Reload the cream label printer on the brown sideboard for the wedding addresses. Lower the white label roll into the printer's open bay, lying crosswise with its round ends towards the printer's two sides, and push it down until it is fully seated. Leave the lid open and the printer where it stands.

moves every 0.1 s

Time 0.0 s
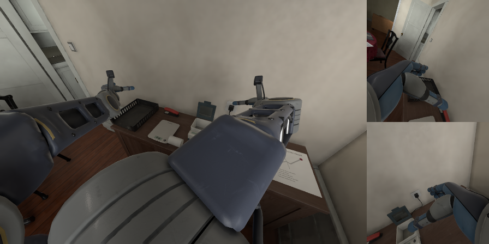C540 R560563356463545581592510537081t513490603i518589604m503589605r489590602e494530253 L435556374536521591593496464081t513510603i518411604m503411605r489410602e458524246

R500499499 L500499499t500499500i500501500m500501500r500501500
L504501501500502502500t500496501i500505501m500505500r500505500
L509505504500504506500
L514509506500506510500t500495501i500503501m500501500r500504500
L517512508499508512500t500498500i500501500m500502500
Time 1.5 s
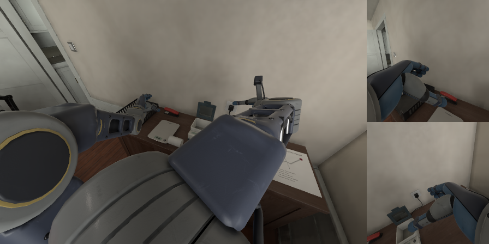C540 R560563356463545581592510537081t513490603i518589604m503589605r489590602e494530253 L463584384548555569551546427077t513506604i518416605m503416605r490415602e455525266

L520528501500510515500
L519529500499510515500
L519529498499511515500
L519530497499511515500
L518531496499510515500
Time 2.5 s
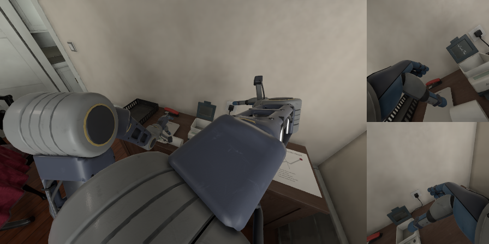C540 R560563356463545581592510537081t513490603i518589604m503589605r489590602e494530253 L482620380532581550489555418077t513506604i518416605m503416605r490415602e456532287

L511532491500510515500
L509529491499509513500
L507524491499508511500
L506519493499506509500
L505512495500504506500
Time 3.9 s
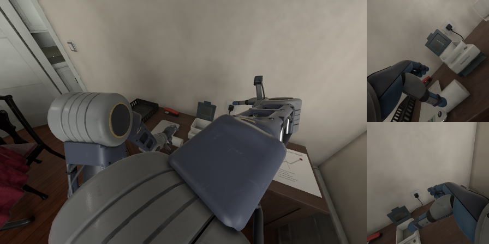C540 R560563356463545581592510537081t513490603i518589604m503589605r489590602e494530253 L486635376521587545464550421077t513506604i518416605m503416605r490415602e459536296

L500501500
L500509503
L500518507
L500525511
L500529513
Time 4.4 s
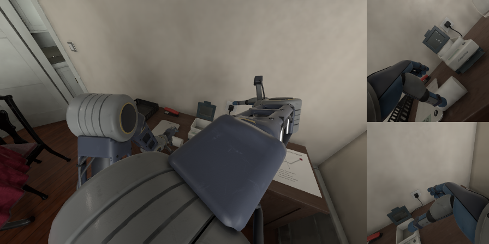C540 R560563356463545581592510537081t513490603i518589604m503589605r489590602e494530253 L486642379521587545464549421077t513506604i518416605m503416605r490415602e460541304

L501532514
L502532514500500500500e507526529
L504527512
L505522510
L504516508
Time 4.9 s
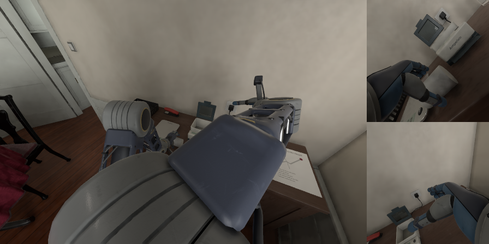C540 R560563356463545581592510537081t513490603i518589604m503589605r489590602e494530253 L487658386521587545464549421077t513506604i518416605m503416605r490415602e462554318

L503512506
L502506503
hold
L500499499
hold
Lt500493500i500507500m500506500r500506500
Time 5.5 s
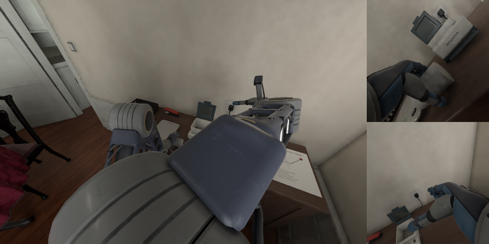C540 R560563356463545581592510537081t513490603i518589604m503589605r489590602e494530253 L488661388521587545464549421077t513506604i518416605m503416605r490415602e463557321

Lt500487500i500513500m500512500r500512500
Lt500487500i500512500m500512500r500512500
Lt500488500i500512500m500512500r500512500
Lt500498500i500501500m500505500r500506500
Lt500487500i500506500m500501500r500501500
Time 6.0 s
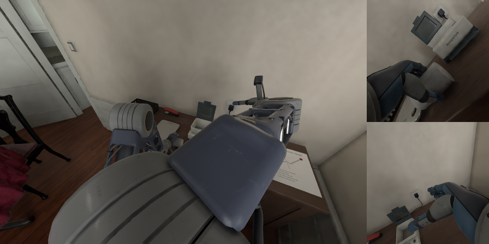C540 R561563356463545581592510537081t513490603i518589604m503589605r489590602e494530253 L488661388521587545464549421057t513497604i518428605m503428606r489429602e463557321

Lt501475497i500511499m500503499r500502500
Lt501466495i500516499m500506499r500503500
L500498499t501469495
L500492499t501468494i499518498m500509499
L500484499t501469494
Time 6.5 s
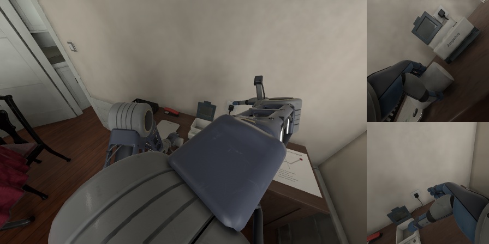C540 R560563356463545581592510537081t513490603i518589604m503589605r489590602e494530253 L488659388521587545464549421054t513494605i517428605m503427605r489427602e463557320

L500476499499500500500
L500469500498500501500
L500462500498500502500
L502456500497500502500
L508453503495500502500
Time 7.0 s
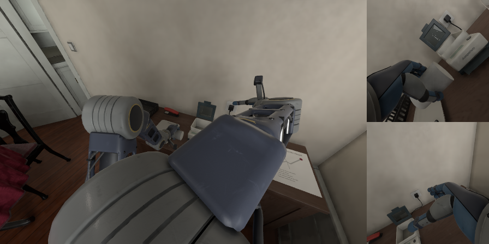C540 R560563356463545581592510537081t513490603i518589604m503589605r489590602e494530253 L488641388519590541463545419054t513494605i517428605m503427605r489427602e461544307

L515455507494500502500
L527468514493500503500
L537481520493500504500
L543491522493500504500
L545497522493500503500t499469494
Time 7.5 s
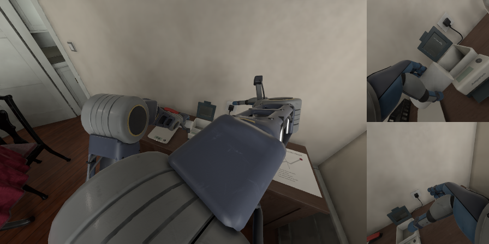C540 R560563356463545581592510537081t513490603i518589604m503589605r489590602e494530253 L506629398513595528461531413054t513494605i517428605m503427605r489427602e465541303

L545499522493500503500
L543499522494500503500
L540499520494500503500
L536499518495500502500
L529499515496500502500
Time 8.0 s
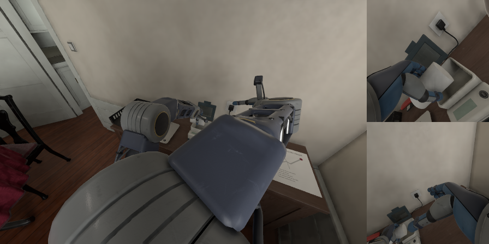C540 R561563356463545581592510537081t513490603i518589604m503589605r489590602e494530253 L527630409508598516459518410054t512494605i517428605m503427605r489427602e476552313

L523499511497500502500
L513498505
hold
hold
L500499499
L500500500
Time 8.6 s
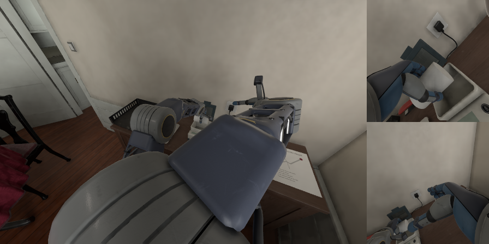C540 R561563356463545581592510537081t513490603i518589604m503589605r489590602e494530253 L532630411506599514459516410054t512494605i517428605m503427605r489427602e479557316

L502504501497500501500
L503509502494500502500
L503513504492500504500
L504516504491501504500
L503521502494501503500
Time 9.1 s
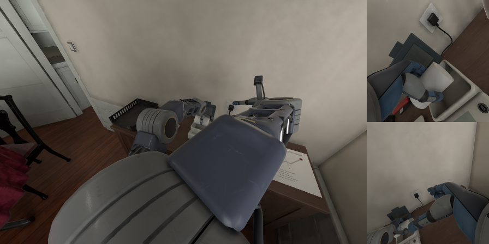C540 R560563356463545581592510537081t513490603i518589604m503589605r489590602e494530253 L533636413502600503458503409054t512494605i517428605m503427605r489427602e480565322

L502525501497500501500
L502527500
L500526499
L499523499
L500520499
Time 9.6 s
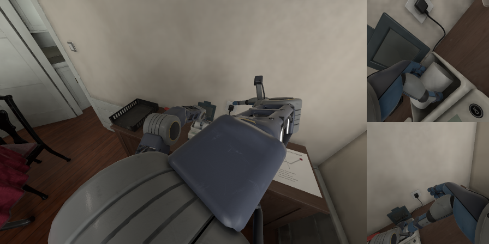C540 R560563356463545581592510537081t513490603i518589604m503589605r489590602e494530253 L534650413501600500458500409054t512494605i517428605m503427605r489427602e482572326

L500517499
L500514499
L500511499
L500507499
L500506499
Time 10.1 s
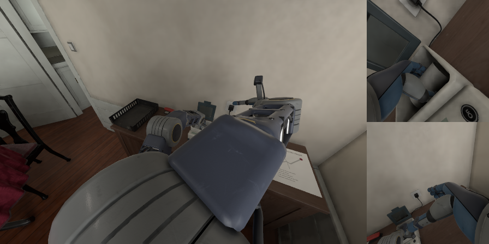C540 R560563356463545581592510537081t513490603i518589604m503589605r489590602e494530253 L534658413501600500458500409054t512494605i517428605m503427605r489427602e484575328

L500505499
L500505498500500501500
hold
L500504498
hold
Lt501476497i500513499m501507499r501503500
L500501498t500492500i500505500m500502500r500501500
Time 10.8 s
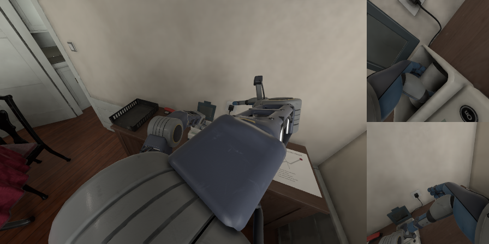C540 R560563356463545581592510537081t513490603i518589604m503589605r489590602e494530253 L534659414500600500458500409054t512494605i517428605m503427605r489427602e484576328

L500498498t500501500i500499500m500499500r500499500
L500493498t500503500i500497500m500497500r500497500
L499486499t500504500i500495500m500495500r500495500
L500478499
L500472499t500503500i500498500m500498500r500498500
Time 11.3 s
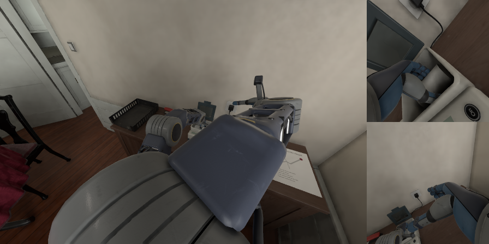C540 R560563356463545581592510537081t513490603i518589604m503589605r489590602e494530253 L534653413500600500458500409063t512499605i517423605m503423605r489423602e483573326

L500469499t501501500e491489497
L500467499t501500500e491489497
L499464499t501499500e494487494
L500460497501500499500i501500500
L497463492505500497500
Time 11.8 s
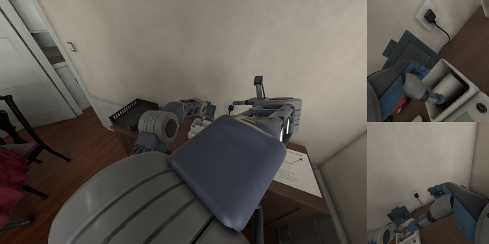C540 R560563356463545581592510537081t513490603i518589604m503589605r489590602e494530253 L534635413501600501458501409064t512499605i517423605m503422605r489422602e480566323

L494469486510500496500
L491476481514500495500
L491482478515500493500
L491485477515500492500
L491485478515500493500
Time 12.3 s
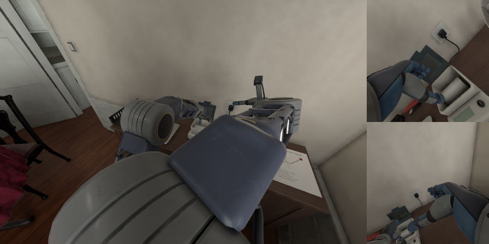C540 R560563356463545581592510537081t513490603i518589604m503589605r489590602e494530253 L530623404512596525460528413064t513499605i518423605m503422605r489422602e480547306

L491485480514500494500
L492487482512500495500
R500499498 L494489485510500496500
L496492489508500497500
L497495494504500498500
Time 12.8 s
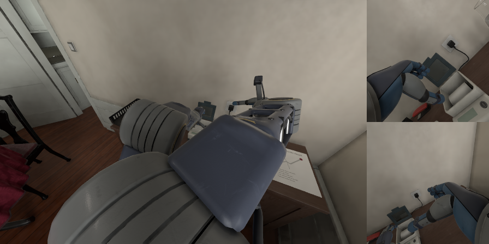C540 R560563356463545581592510537081t513490603i518589604m503589605r489590602e494530253 L526616396520587545464549421064t513499605i518423605m503422605r489422602e487541293

hold
hold
hold
hold
hold
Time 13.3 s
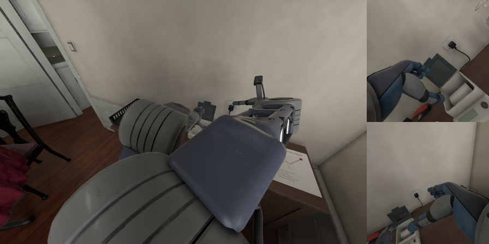C540 R560563356463545581592510537081t513490603i518589604m503589605r489590602e494530253 L526616396521587545464550421064t513499605i518423605m503422605r489422602e487540292

hold
hold
hold
hold
hold
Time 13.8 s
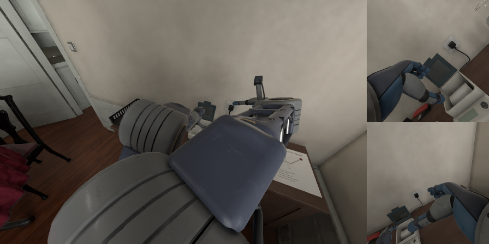C540 R560563356463545581592510537081t513490603i518589604m503589605r489590602e494530253 L526616396521587545464550421064t513499605i518423605m503422605r489422602e487541292

done
